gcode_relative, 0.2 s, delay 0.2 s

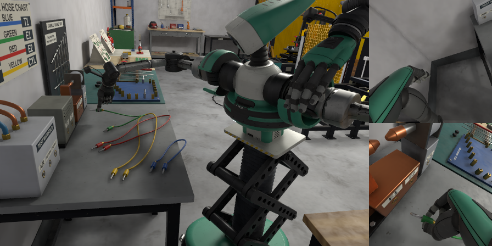R 467 -607 65, 32 8 -94, -35 -92 -19, 4, tips 16 31 125, 17 57 126, 6 45 63, -10 43 56, -22 42 51. L 338 351 363, 0 0 -100, -100 0 0, 96, tips 15 12 123, 21 -106 124, 4 -106 125, -13 -107 122, -28 -104 102. Base. Camera 880 645 520, -56 -74 -38, -81 58 5

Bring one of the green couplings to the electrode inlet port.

T1 G91 G1 X10.3 Y-5.5 Z-1.9 A0.7 B0.2 C-2.5 S0.0
T1 M100 (thumb) 0.3 1.1 -0.1
T1 M100 (index) 0.7 -1.0 0.0
